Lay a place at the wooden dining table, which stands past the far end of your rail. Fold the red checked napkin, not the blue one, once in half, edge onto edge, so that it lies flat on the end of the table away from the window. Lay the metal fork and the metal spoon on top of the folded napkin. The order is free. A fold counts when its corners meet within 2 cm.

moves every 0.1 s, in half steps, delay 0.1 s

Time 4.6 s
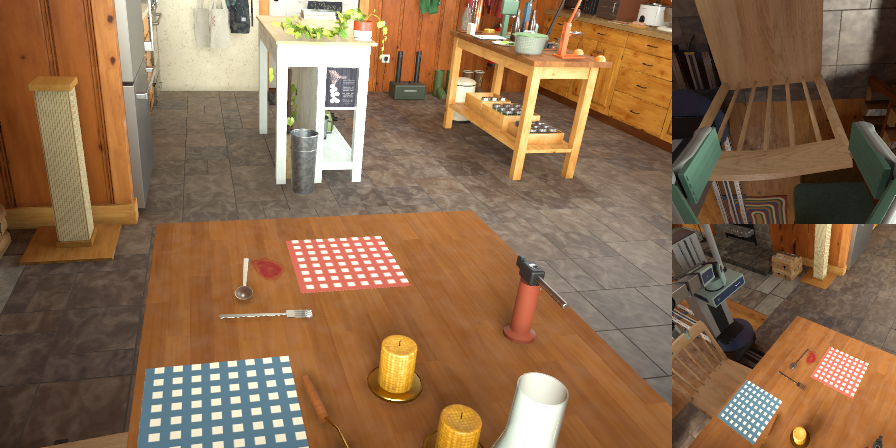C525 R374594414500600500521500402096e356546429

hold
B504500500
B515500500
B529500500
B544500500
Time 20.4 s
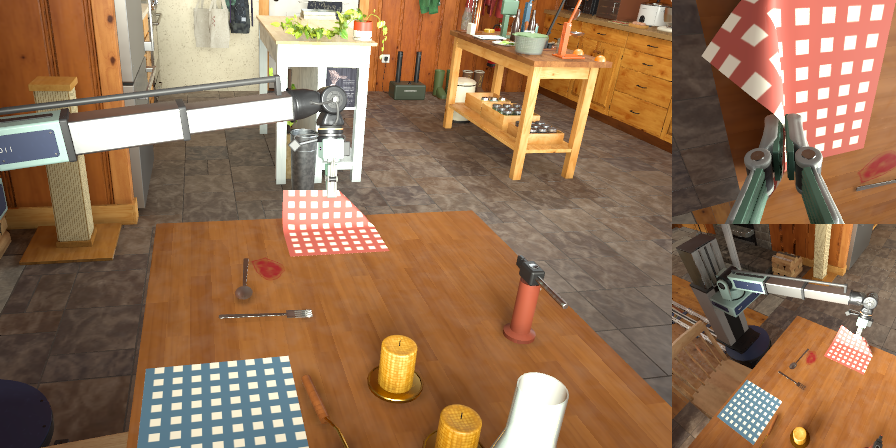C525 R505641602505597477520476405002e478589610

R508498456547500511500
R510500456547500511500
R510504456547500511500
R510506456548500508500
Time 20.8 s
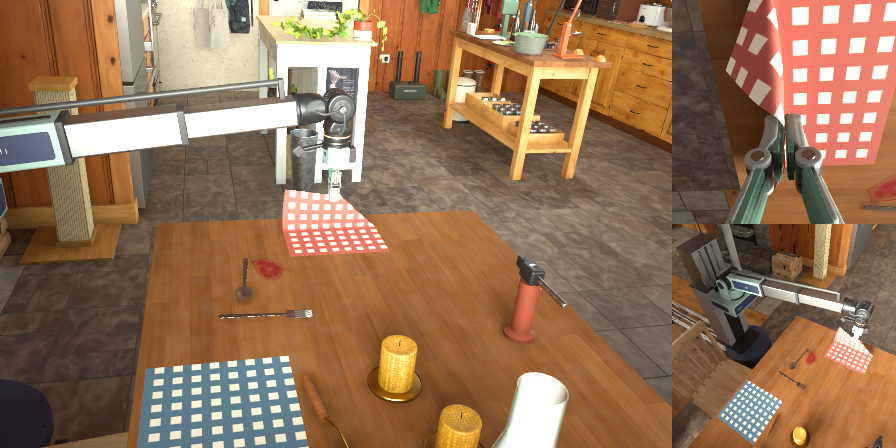C525 R507640595499600504521504402002e482586590

R508510456548500508500
R509512458548500508500
R510516456547500511500
R510518456547500511500
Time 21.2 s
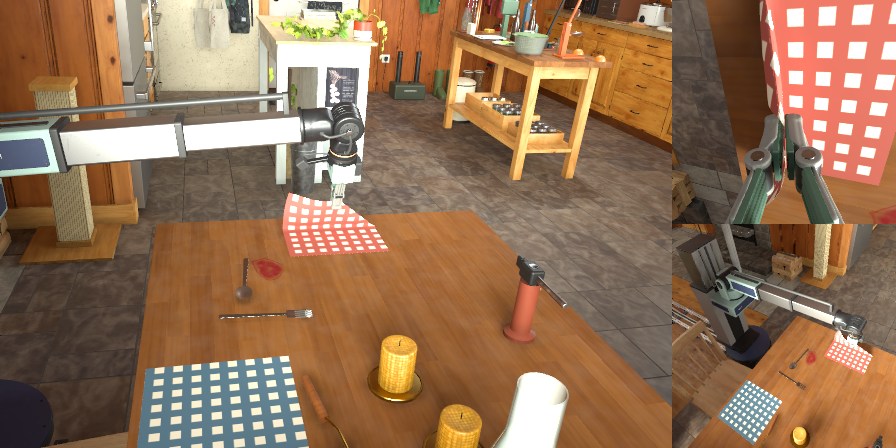C525 R508642587494595531520532407002e486589569

R510520451547500511500
R511524448546500509500
R512530446546500509500
R513534443546500509500
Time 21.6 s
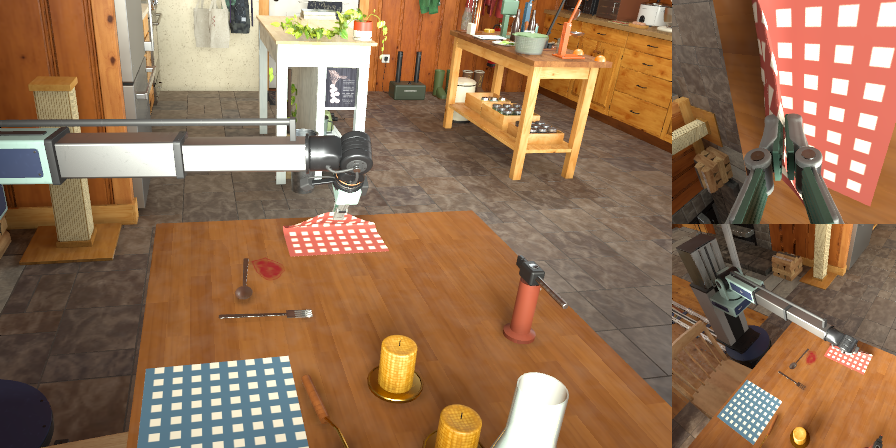C525 R510646579489582555517557419002e491598550

R513538439544500510500
R514542436539498508500
R513540443529500506500
R510534456520500504500
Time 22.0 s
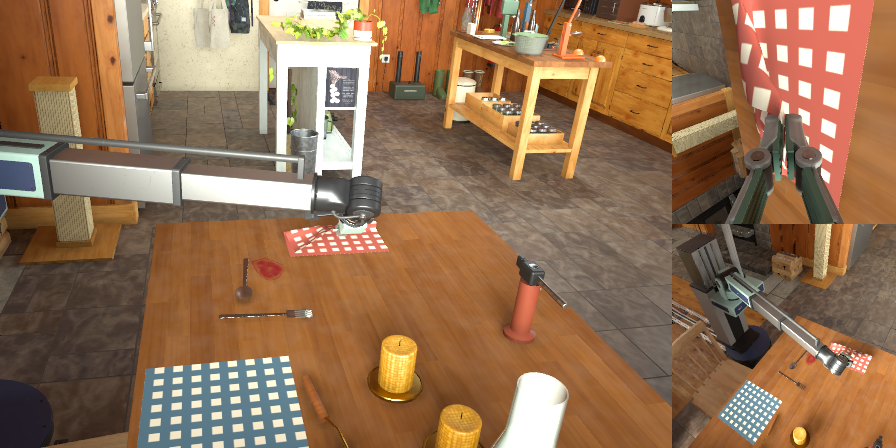C525 R512652569485565574514576436002e496612531

R505522473
hold
hold
hold
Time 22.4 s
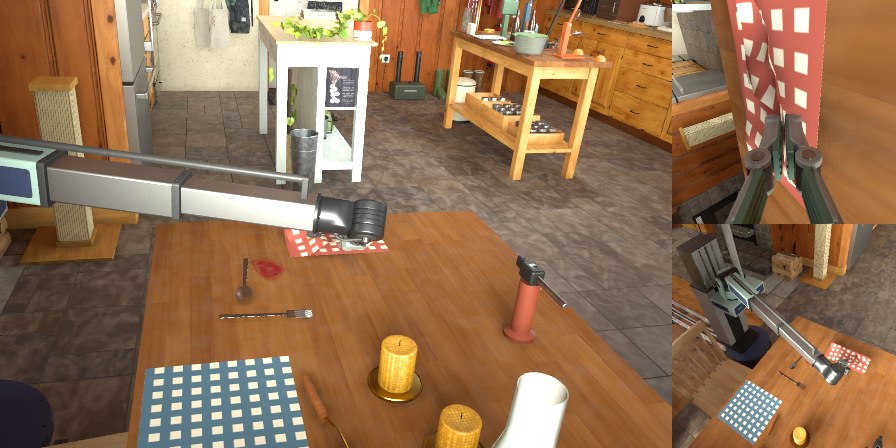C525 R513656565484560578513580441002e498620522

hold
hold
hold
hold
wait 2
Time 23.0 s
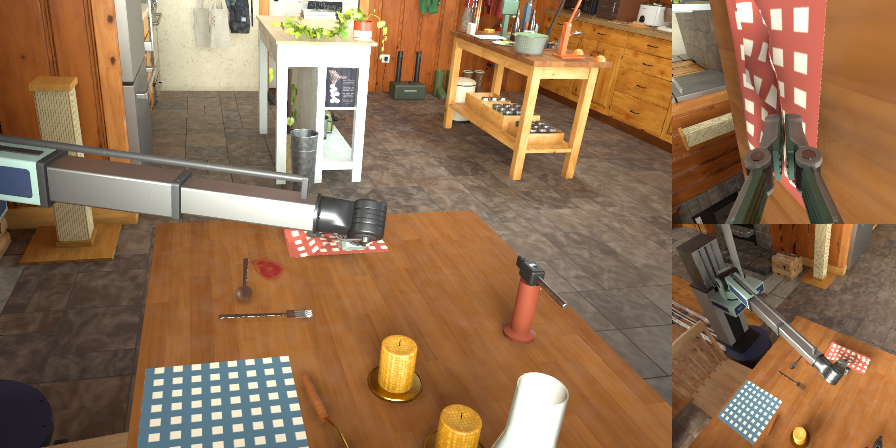C525 R513656564484561578513580441002e498620523

hold
R500500500503500501512
hold
hold
R500500500500500500500
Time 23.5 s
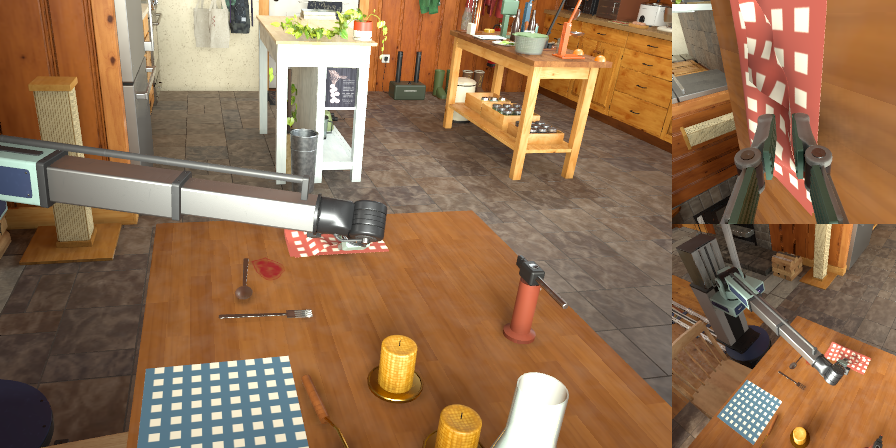C525 R513656565484560578513580442014e498620522

R499500498
R504494485
R507486468
R510474451493500499500
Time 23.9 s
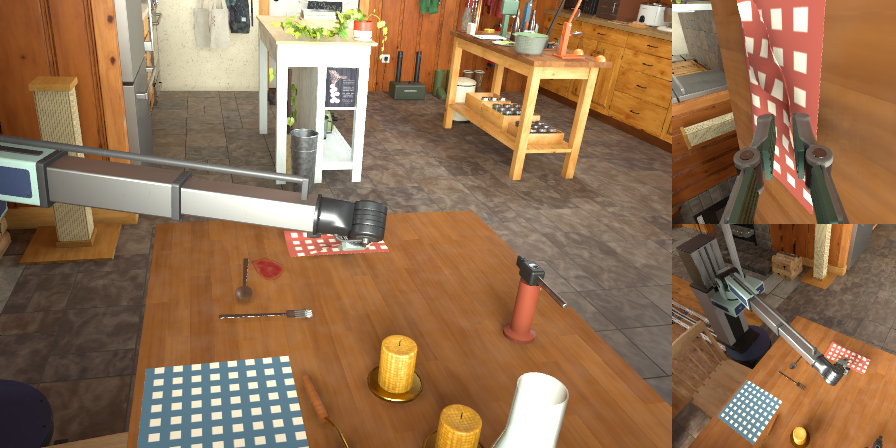C525 R514655563484560578513580441014e498619520

R511464444483500497500
R512456446471500494500
R510454451461500492500
R509456458458500491500
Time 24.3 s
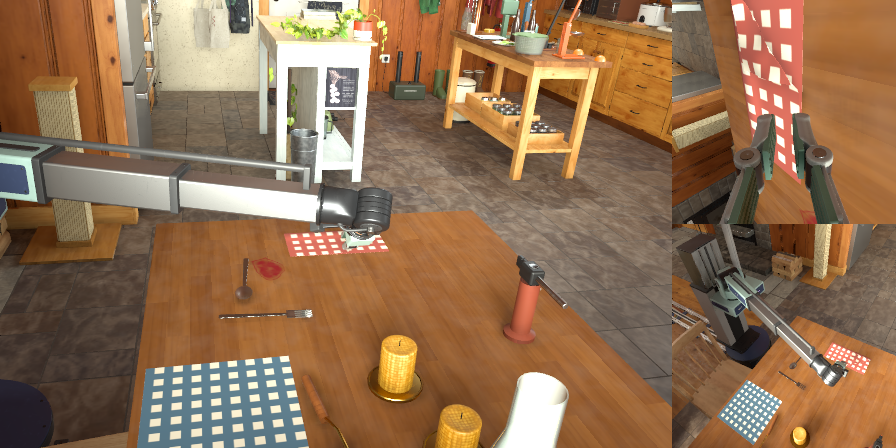C525 R516649554485568572514573433014e499612517

R508458465461500492500
R505470478471500496500
R503484488
hold
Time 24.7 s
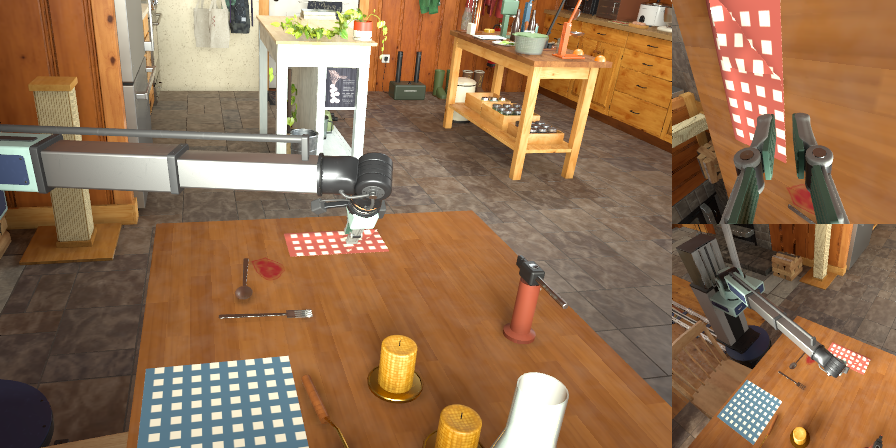C525 R517643549488582556517557420014e499598519

hold
hold
R498502510497494495486
R495502522494490492500
R492504539487482486500
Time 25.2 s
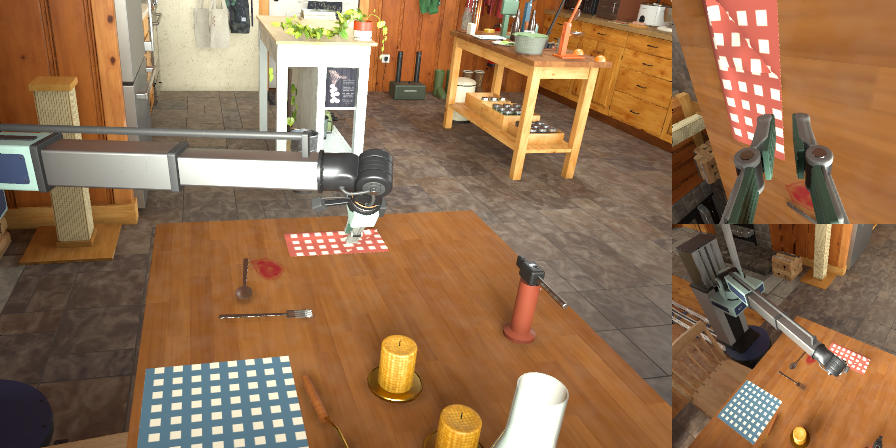C525 R517643549488583555517556419014e499597520

R490504549483478483500
R487506557480472481500
R485508562479470479500
R484508565477468480500
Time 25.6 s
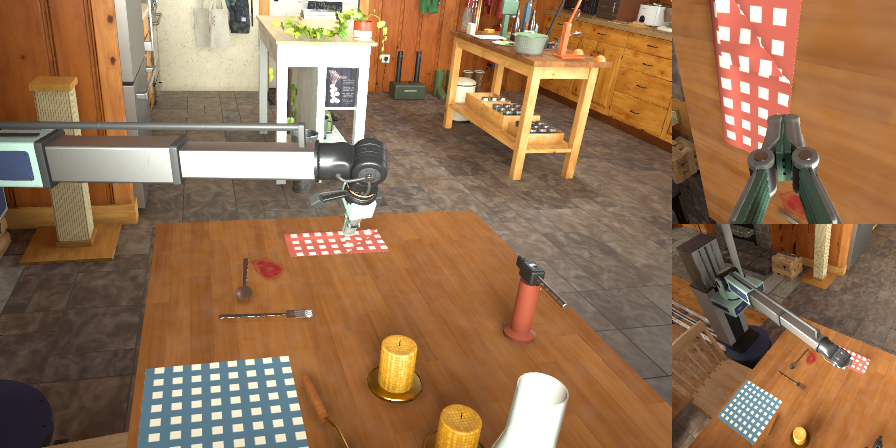C525 R515643556490588546532547418000e496595531

R485508567477466480500
R487506566475466481500
R487506566476466482500
R485506567474466483500
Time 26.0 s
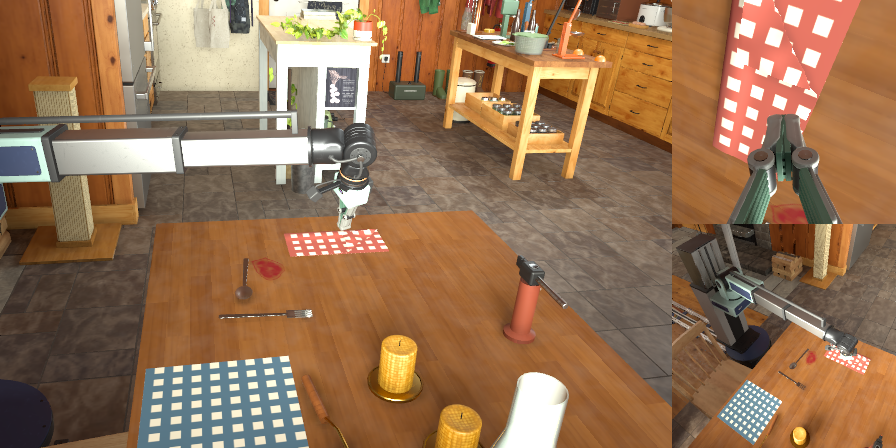C525 R513645567493594532552531421000e492593548

R485506567475464485500
R485506567474464488500
R486506564475464490500
R487510561473464490500
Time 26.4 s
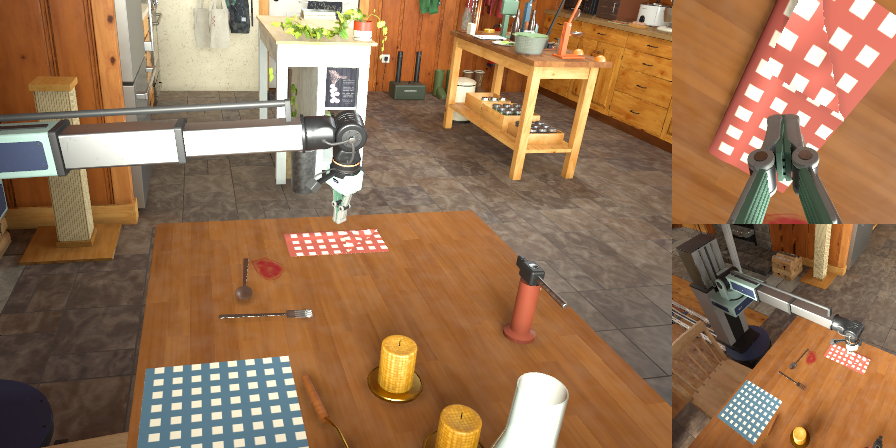C525 R510646578497598517570514430000e487592566

R488518554476466491500
R490536549481474493500
R491556542488484497500
R495562527
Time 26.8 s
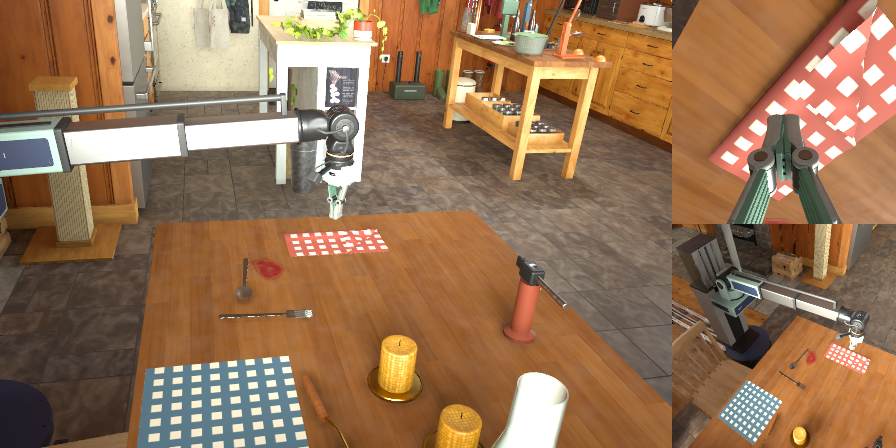C525 R508649588500600503583502444000e484594582

R497556512
R499534503
hold
hold
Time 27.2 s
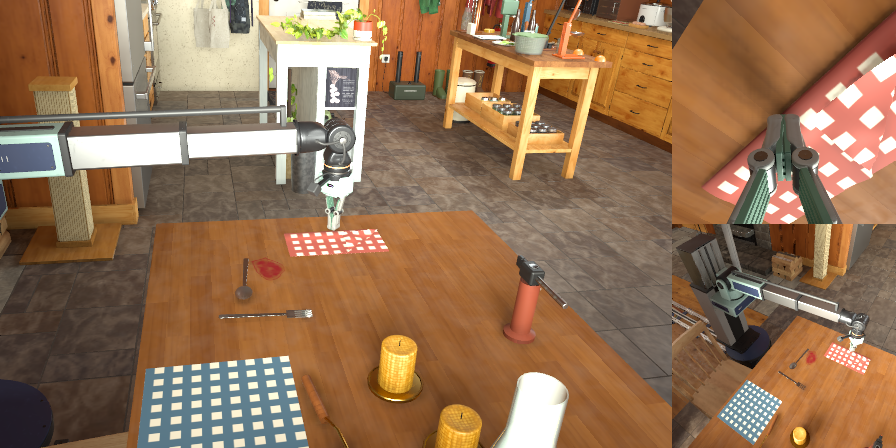C525 R507658591500600500585500447000e483602586

hold
R512502492
R525502484
R537502476
R541502474
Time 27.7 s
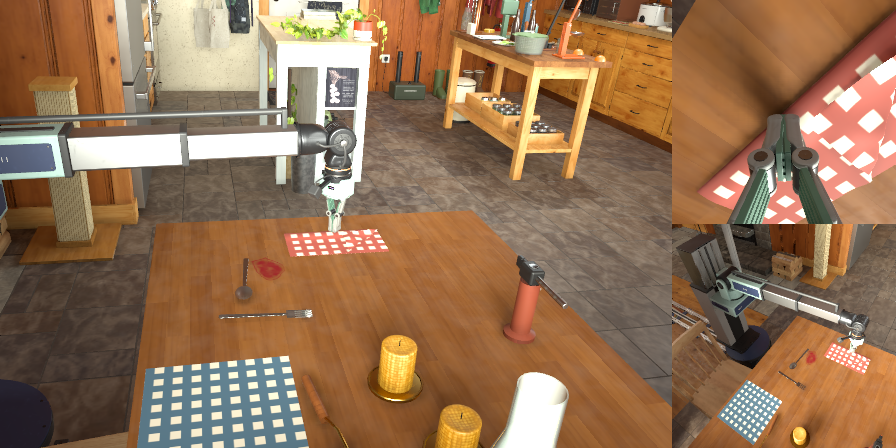C525 R509659591500600500585500447000e484602585

R541502474
R544502475
R544500475
R543500473
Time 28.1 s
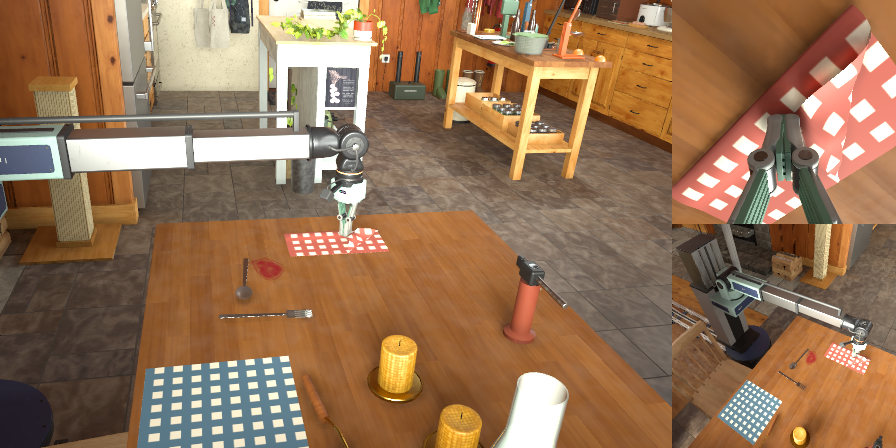C525 R516659586500600500585500447000e491603581

R543500473
R543500473
R543500473
R543500473
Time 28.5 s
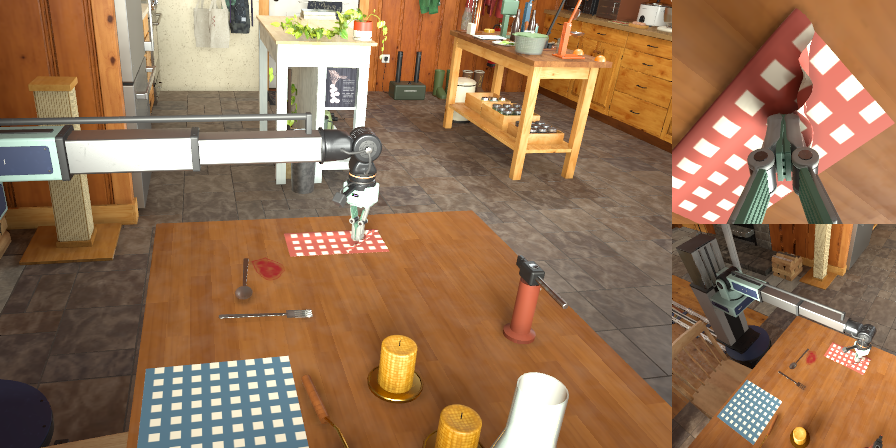C525 R523659582500600500585500447000e499603578

R543500473
R543500473
R543500473
R543500473
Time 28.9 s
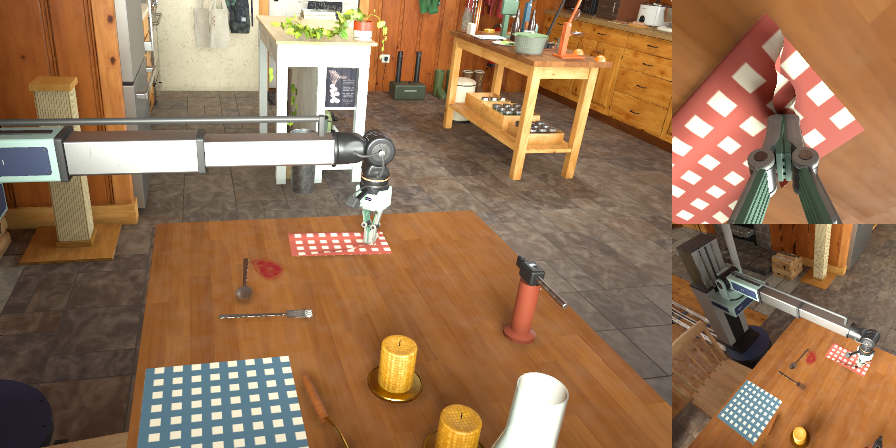C525 R531659577500600500585500447000e506603574

R544500475
R543500473
R543498473
R541496474
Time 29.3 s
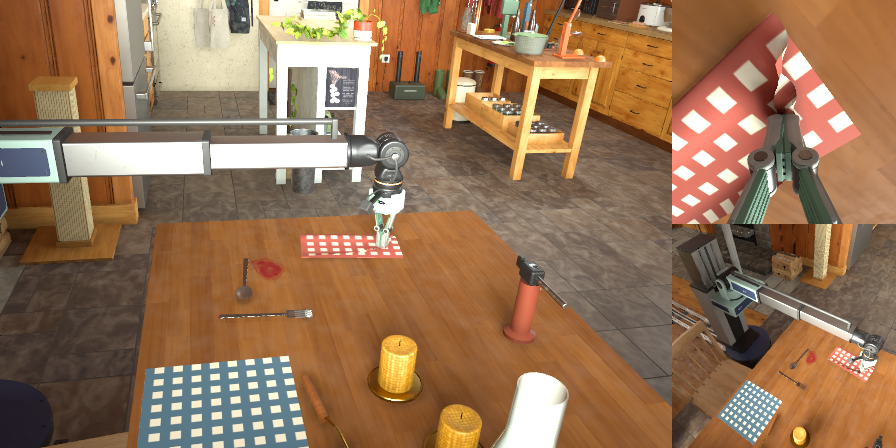C525 R538659573500600500585500447000e513603570

R536484479
R527472483
R519460489
R514454491
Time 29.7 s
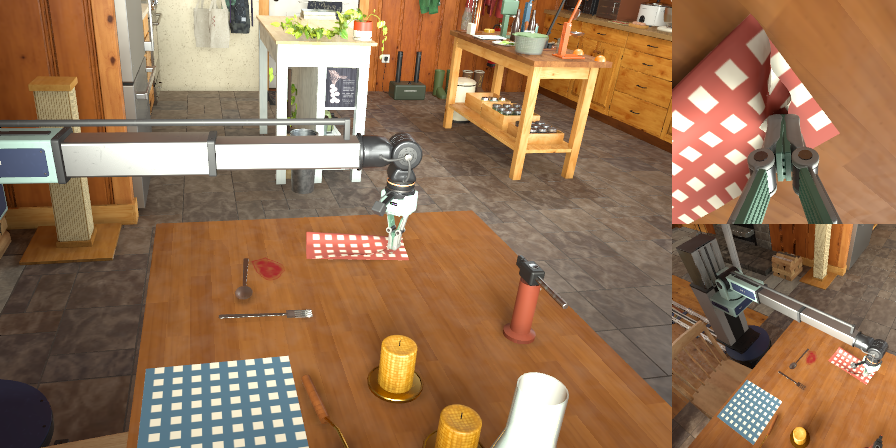C525 R544657569500600500585500447000e519601566

R510454493
R508456494
R505470496
hold
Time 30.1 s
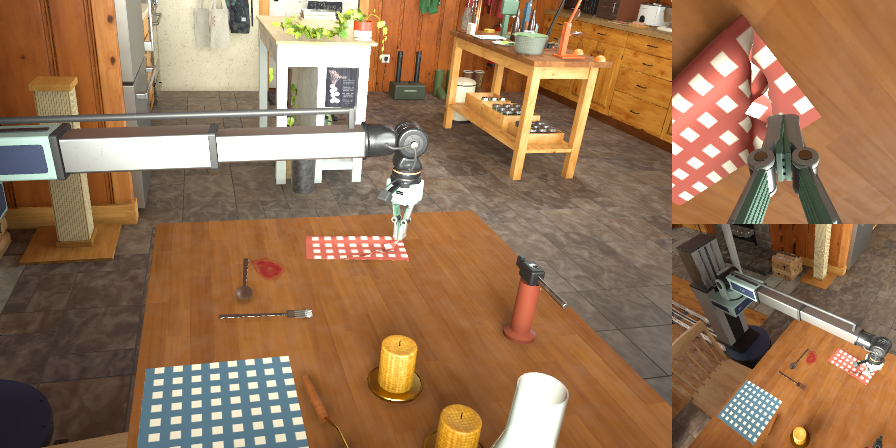C525 R546649567500600500585500447000e521594565

hold
hold
R500500500502500499540
R500500500502500499540
R500500500500500500540
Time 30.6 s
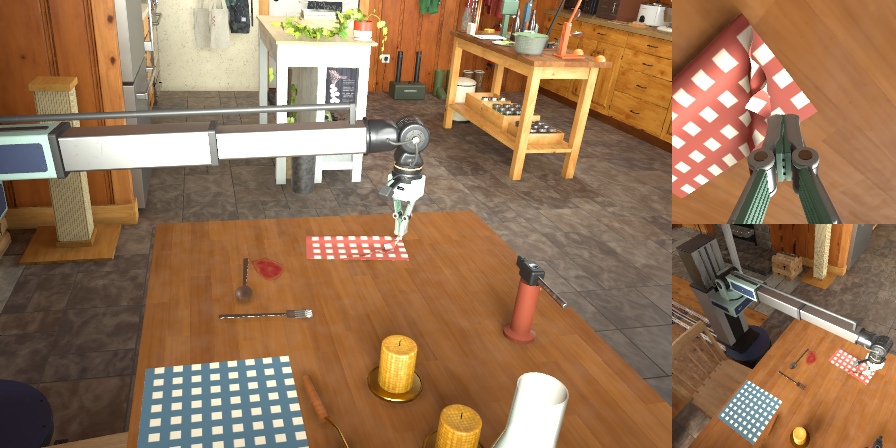C525 R546647567500600500585500447000e521592565

R500500500500500500540
R500500500500500500540
R500500500500500500540
R500500500500500500539
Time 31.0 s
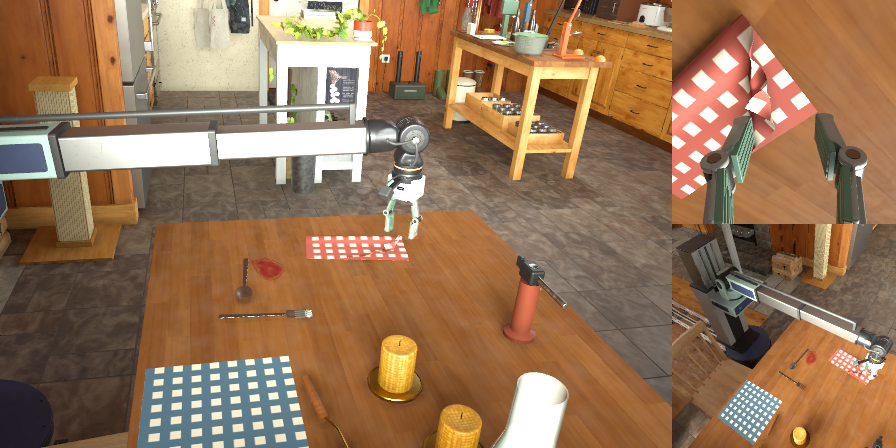C525 R546647567500600500585500447068e521592565

hold
R500502500
R499514498500504500500
R496528497500510500500
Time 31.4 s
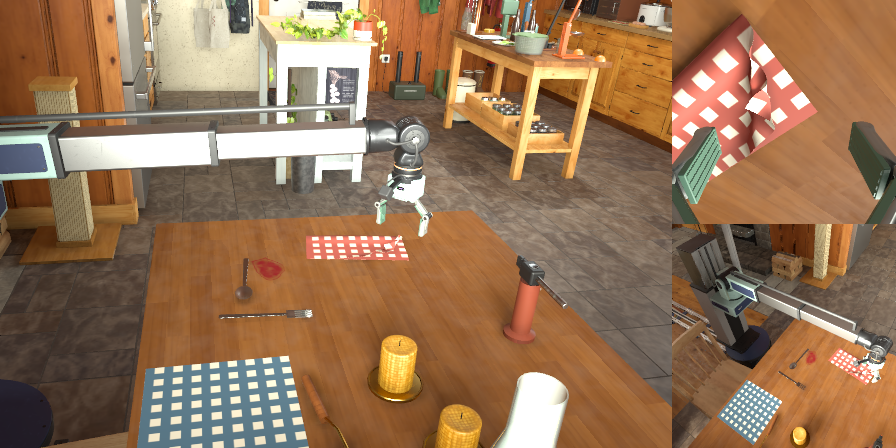C525 R546647567500600500585500447096e521592565

R495542498500516500500
R494548496500520500500
R495544498500518500500
R496538497500516500500
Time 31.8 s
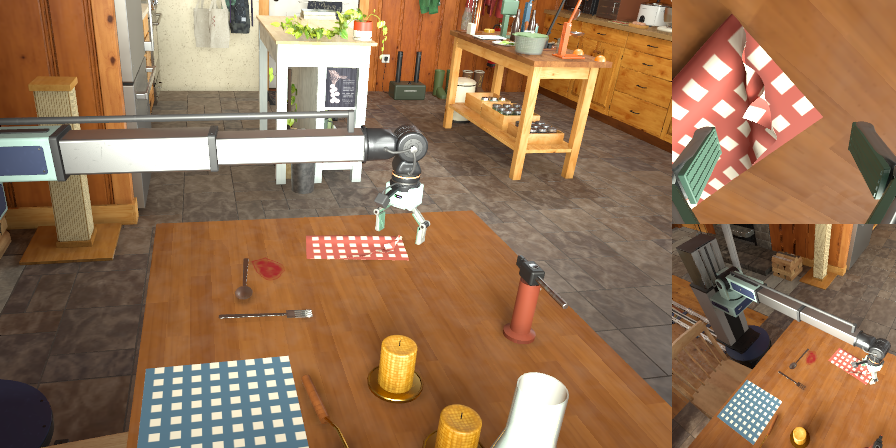C525 R546653567500600500580500441096e521597564

R497524499
hold
hold
hold
